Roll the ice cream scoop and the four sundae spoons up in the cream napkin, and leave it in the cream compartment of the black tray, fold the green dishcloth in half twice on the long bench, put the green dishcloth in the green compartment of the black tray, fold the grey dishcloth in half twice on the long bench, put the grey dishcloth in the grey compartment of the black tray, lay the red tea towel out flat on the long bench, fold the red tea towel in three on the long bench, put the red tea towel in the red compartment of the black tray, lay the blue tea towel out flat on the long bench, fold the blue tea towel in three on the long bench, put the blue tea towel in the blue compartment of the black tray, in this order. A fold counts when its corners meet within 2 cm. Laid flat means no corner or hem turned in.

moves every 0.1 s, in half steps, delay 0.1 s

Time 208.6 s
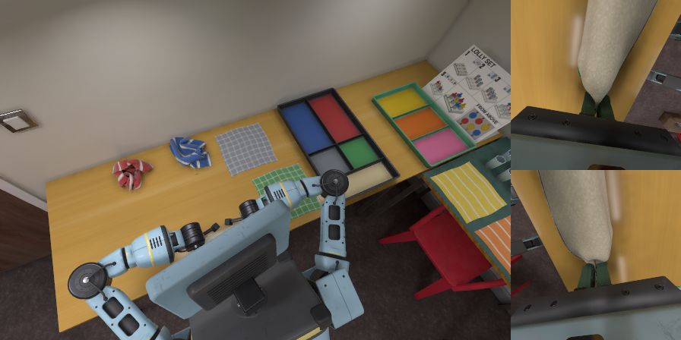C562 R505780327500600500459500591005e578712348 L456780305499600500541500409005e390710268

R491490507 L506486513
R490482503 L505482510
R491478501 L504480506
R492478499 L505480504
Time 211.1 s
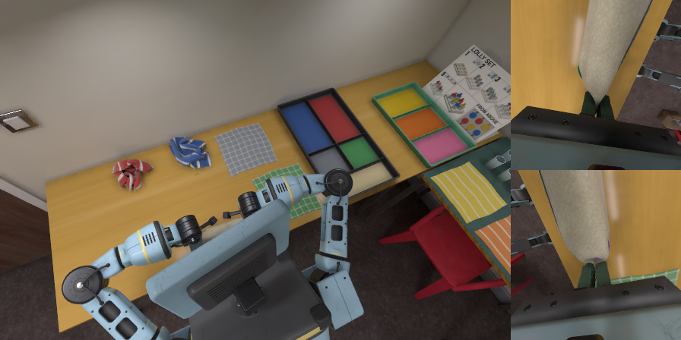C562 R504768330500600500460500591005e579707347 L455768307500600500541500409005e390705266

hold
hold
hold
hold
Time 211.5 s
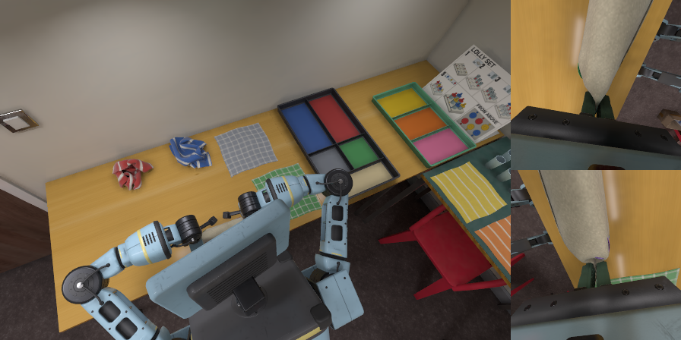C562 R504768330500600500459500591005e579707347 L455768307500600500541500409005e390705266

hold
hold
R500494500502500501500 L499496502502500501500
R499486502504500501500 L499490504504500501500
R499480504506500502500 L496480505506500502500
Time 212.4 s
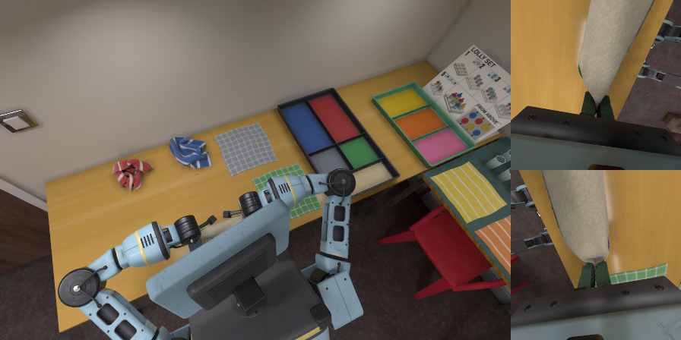C562 R504763331497600506459493591005e580703346 L454763308497600506541506409005e390701264

R499484504504500501500 L499484504
L499490502502500501500
R500496500
L500500500
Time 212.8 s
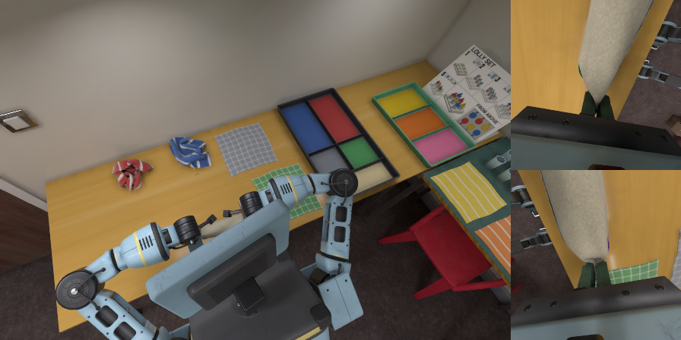C562 R503759331496599510459490591005e580701345 L454759309496599509540510409005e390699263

hold
hold
hold
hold
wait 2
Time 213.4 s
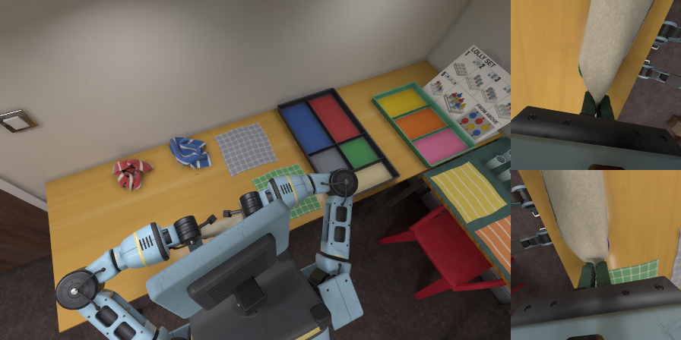C562 R504759331496599510459490591005e580701345 L454759309496599509540510409005e391699263

B500499500
B500498500
R500500500 B500498500
B500498500
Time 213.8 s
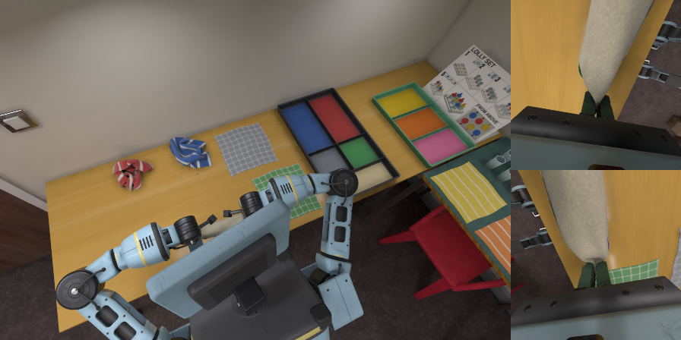C562 R504759331496599510459490591005e581701345 L454759309496599509540510409005e391699263

B500497500
B500497500
B500496500
B500496500
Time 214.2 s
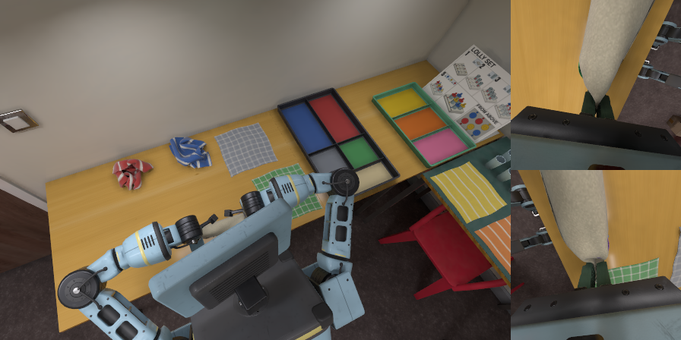C562 R505759332496599509459490591005e582701346 L455759310496599509540510409005e392699264

B500496500
B499496500
B499495500
B500495500
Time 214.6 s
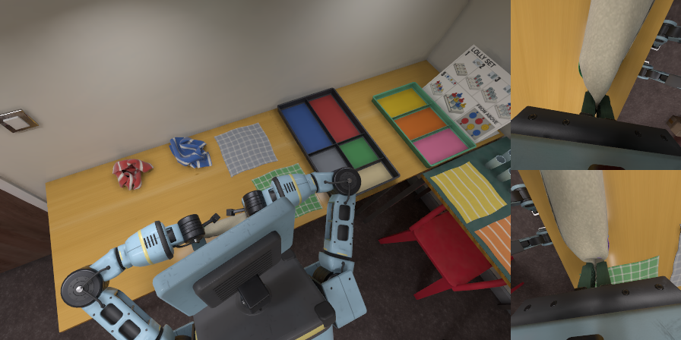C562 R506759333496599509459490591005e583701346 L457759310496599509540510409005e394699264

B500495500
B500495500
B500495500
B500495500
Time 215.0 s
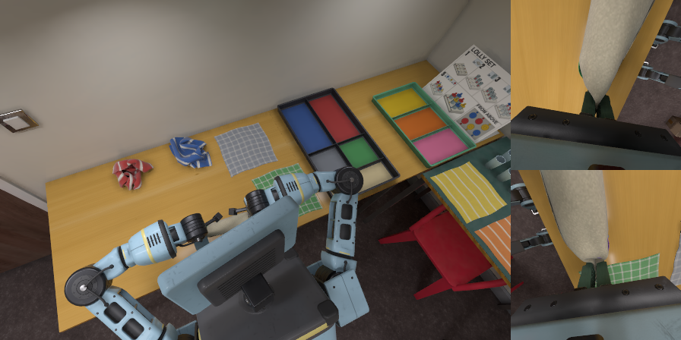C562 R509759333496599509459490591005e585701347 L459759311496599509540510409005e396699265

B500494500
B500494500
B500495500
B499495500
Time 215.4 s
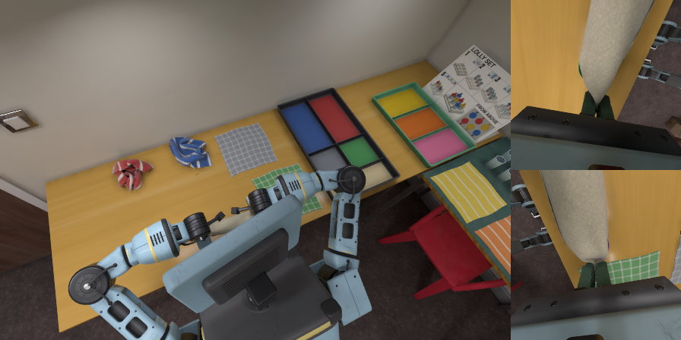C562 R511759334496599509459490591005e588701348 L461759312496599509540510409005e398699266

B499495500
B500495500
B500495500
B500495500
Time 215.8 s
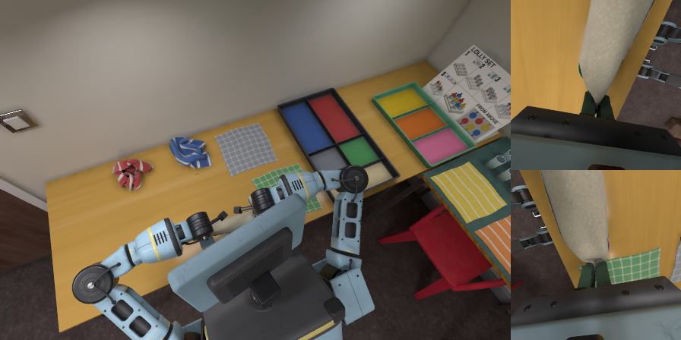C562 R513759335496599510459490591005e590701349 L463759313496599509540510409005e400699267

B500496500
B500496500
B500497500
B500497500
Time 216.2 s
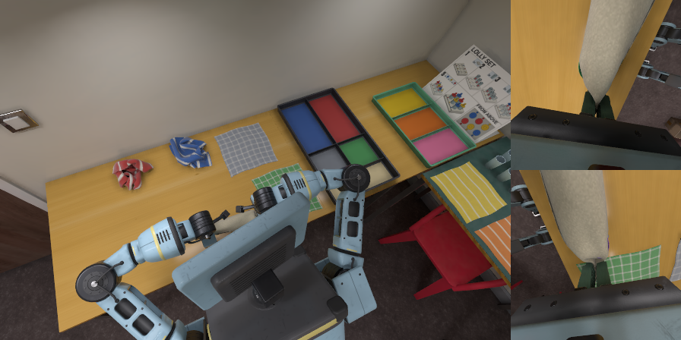C562 R515759336496599510459490591005e591701350 L465759314496599509540510409005e402699268

B500497500
B500497500
hold
B500498500
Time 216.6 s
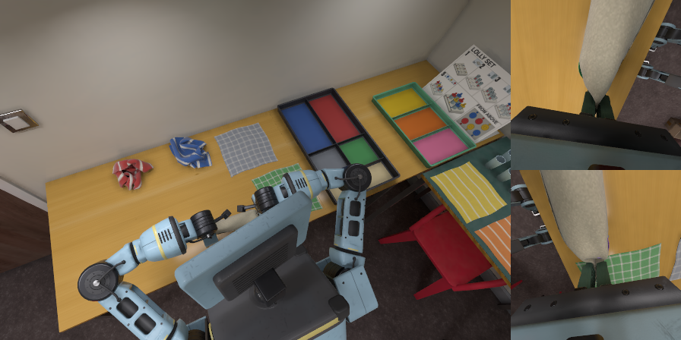C562 R516759336496599510459490591005e593701350 L466759314496599509540510409005e403699268

hold
hold
hold
hold
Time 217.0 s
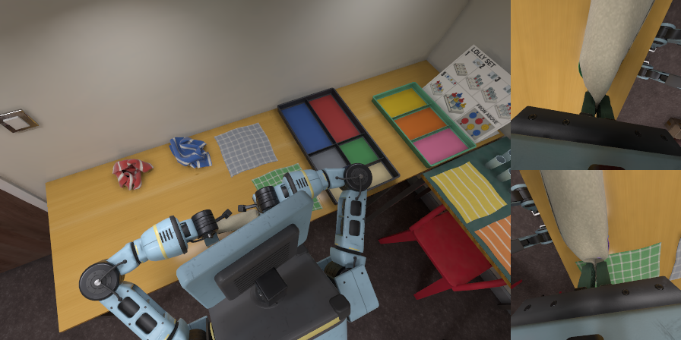C562 R516759337496599509459490591005e593701350 L467759314496599509540510409005e403699268

B500499500
hold
B500498500
hold
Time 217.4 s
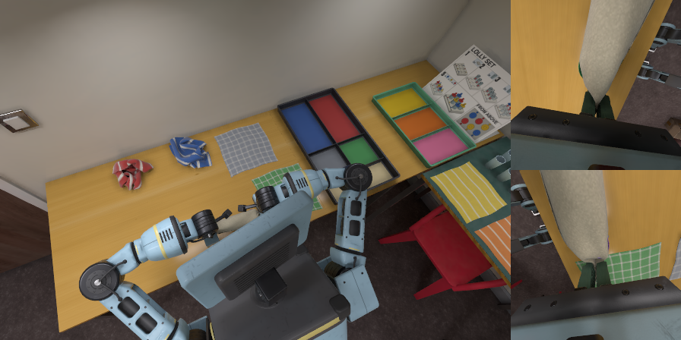C562 R517759337496599509459490591005e593701350 L467759314496599509540510409005e404699268

B500498500
B499497500
B499496500
B500496500
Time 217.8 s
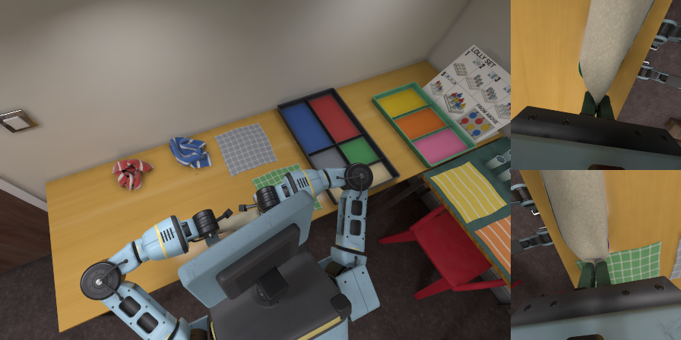C562 R517759337496599509459490591005e594701351 L467759315496599509540510409005e405699269

B500496500
B500496500
B500496500
B500495500
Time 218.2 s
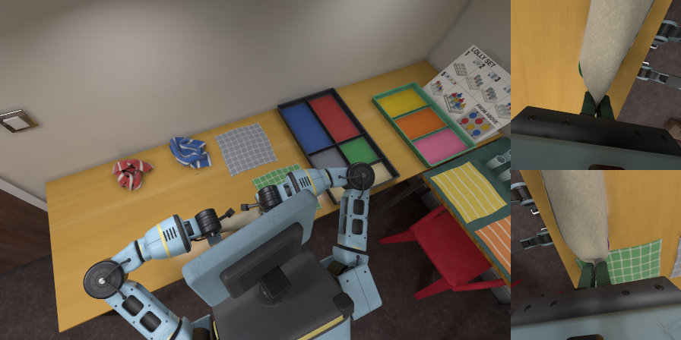C562 R519759338496599509459490591005e596701351 L469759315496599509540510409005e406699269

B500495500
B500495500
B500495500
B500494500
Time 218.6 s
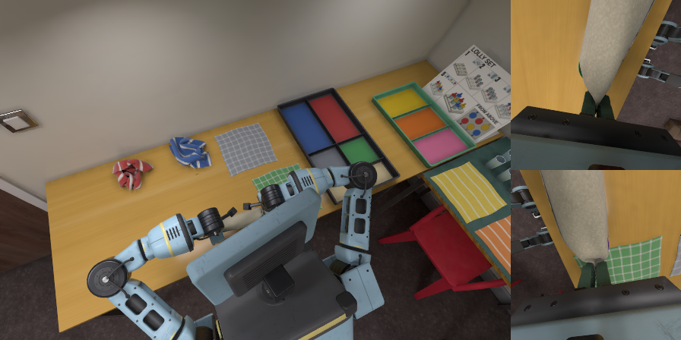C562 R521759338496599509459490591005e598701352 L471759316496599509540510409005e408699270

B500494500
B499495500
B499495500
B500495501
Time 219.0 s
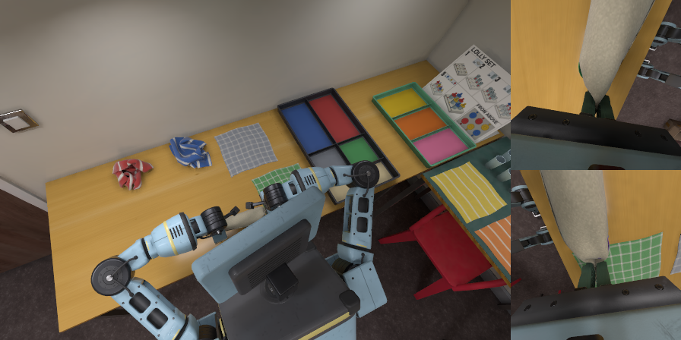C562 R523759339496599509459490591005e600701353 L474759317496599509540510409005e410699271

B500495501
R499500502 B500495500
B500495499
B500495500
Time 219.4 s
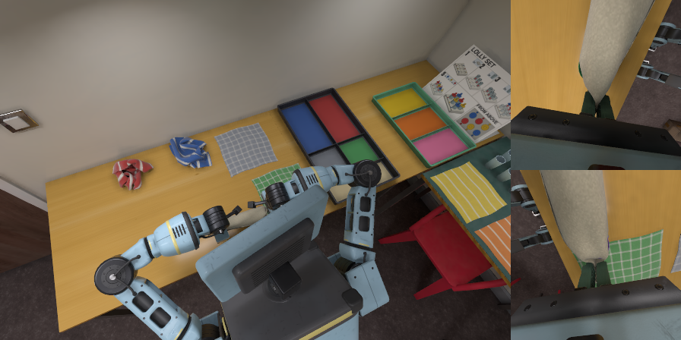C562 R525759340496599509459490591005e602701354 L475759318496599509541510409005e412699272

B500496500
B500496500
B500496500
B500497500
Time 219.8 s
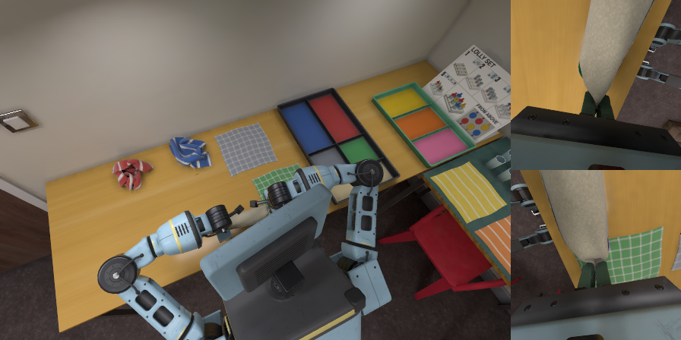C562 R527759341496599509459490591005e604701355 L477759319496599509540510409005e414699273

B500497500
hold
B499498500
hold
